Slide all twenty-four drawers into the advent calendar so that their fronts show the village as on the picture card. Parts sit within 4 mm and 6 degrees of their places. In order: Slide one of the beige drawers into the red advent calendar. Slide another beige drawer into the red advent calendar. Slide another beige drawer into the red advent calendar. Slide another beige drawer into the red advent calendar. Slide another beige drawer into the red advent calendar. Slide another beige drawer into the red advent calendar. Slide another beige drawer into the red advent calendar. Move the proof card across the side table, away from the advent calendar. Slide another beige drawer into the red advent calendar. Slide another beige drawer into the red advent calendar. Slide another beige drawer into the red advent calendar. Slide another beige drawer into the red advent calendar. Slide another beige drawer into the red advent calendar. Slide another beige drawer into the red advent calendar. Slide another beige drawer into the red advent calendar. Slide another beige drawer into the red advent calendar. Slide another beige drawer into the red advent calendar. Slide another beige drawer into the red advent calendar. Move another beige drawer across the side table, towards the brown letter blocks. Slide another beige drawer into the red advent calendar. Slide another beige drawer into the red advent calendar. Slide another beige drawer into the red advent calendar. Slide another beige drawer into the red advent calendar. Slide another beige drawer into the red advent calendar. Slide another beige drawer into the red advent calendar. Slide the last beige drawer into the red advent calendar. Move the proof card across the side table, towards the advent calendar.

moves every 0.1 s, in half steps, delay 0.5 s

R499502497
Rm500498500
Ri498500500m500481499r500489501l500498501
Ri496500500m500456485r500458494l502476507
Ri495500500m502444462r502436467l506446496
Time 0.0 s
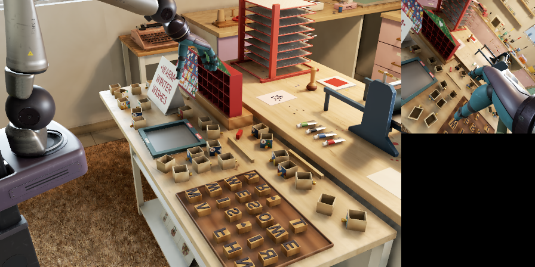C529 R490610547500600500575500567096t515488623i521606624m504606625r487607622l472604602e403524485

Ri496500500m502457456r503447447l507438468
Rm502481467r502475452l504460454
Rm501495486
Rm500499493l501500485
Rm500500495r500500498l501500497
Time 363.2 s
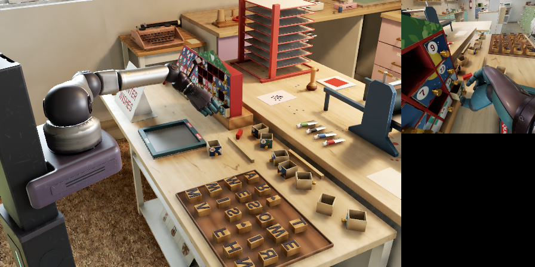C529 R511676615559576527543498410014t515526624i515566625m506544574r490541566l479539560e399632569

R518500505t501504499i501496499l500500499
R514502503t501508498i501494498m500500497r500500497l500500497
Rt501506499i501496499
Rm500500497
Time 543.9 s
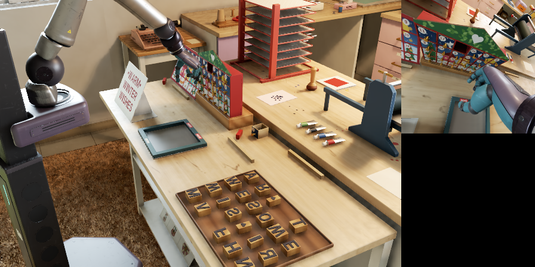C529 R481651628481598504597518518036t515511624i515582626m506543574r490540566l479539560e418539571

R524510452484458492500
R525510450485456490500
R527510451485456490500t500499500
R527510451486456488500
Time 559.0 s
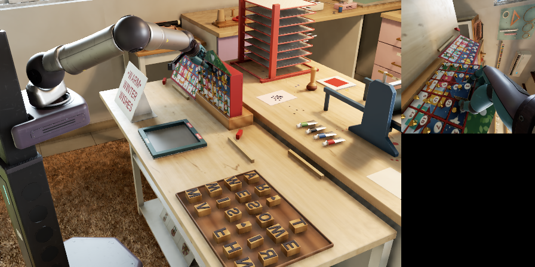C529 R500644650565570529459499591033t515513624i515580626m507544565r490542558l478541552e448580534

R465504485508500479500r500500502l501500502
R471504487508500484500l500500501
R481504493505500489500
hold
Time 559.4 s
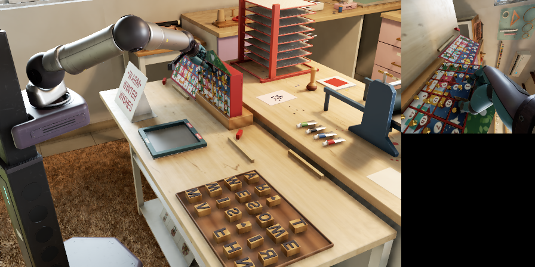C529 R499644650566569530459499591034t515513624i515581626m507543573r490540564l478539558e447578534

R496502498
Rt500502500i500498500
R495502497t500507499i500493499m500500499r500500499l500500499
Rt500502500i500498500m500500501r500501500l501500500
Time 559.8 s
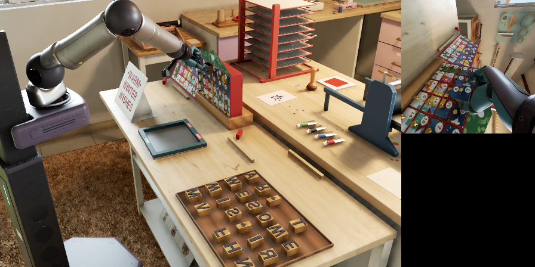C529 R495644648573561533459499591034t515513624i515581626m507544574r490540566l479539559e442567537

Rt500506500i500494500m500500499r500500499l500500499
Rt500499500i500501500m500500501r500500501l500500501
R498502499t500510500i500488500
Rt500511500i500488500
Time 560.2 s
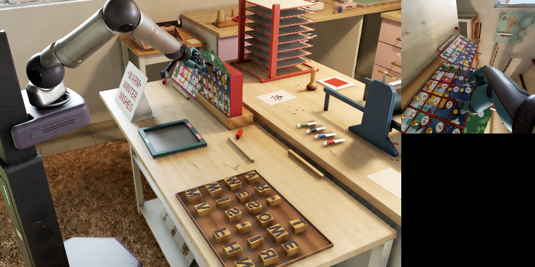C529 R494644648573560533459499591031t515515624i515578625m507544574r490540566l478539559e442566538

R500502500
Rt500503500
Rt500502500
Rt500500499i501497500
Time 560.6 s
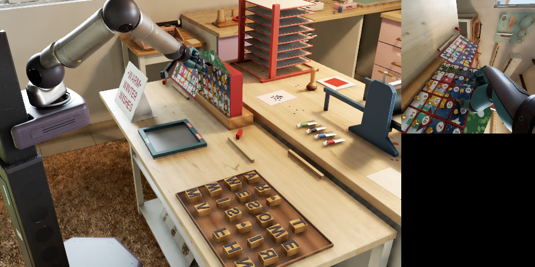C529 R494645648573560533459499591025t515519624i515574625m507543574r490540566l478539560e442566537

Rt500505499i501493498m500500498r500500498l501500498
Rt500501500i500499500m499500500r500500499l501500500
R502502501t500504500i500496499m500500499l500500499
R506504505t499498501i499503501m500500501r500500501l500500501
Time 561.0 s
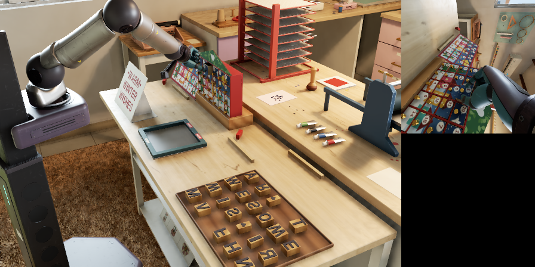C529 R495645648573560533459499591010t515529624i515563625m507543574r490540566l478539560e442567537

R513504509t499500501i499503501
R519502512
R521502511
R520500510i500501500
R516500508
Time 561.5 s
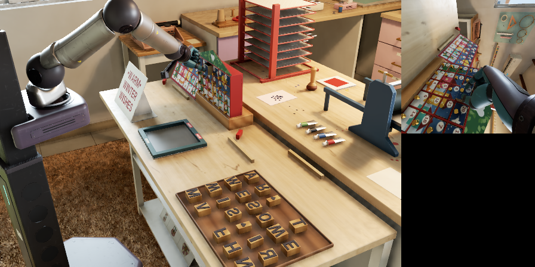C529 R495645648573560533459499591004t515532624i516559625m506543574r490540565l479539559e442568537

R511500505
R505500503
R502500501
hold
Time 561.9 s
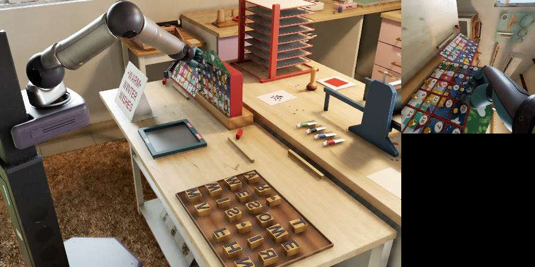C529 R498645650573560533459499591007t515531625i515562626m506544574r490540566l479539560e445572536

hold
R489498495t500501500i500499500
R476494490t500500499i500501499
R458490485497504501500
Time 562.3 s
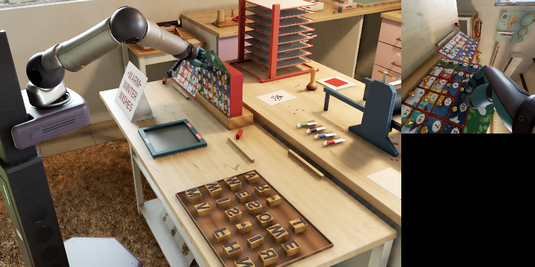C529 R500645650573560533459499591007t515531625i515562626m506544574r490540566l479539560e446574536

R448486483495508504500t500497500i499504500
R446482484491516509500
R448478487488522514500t500495500i499505500
R452472493486528518500i500503500
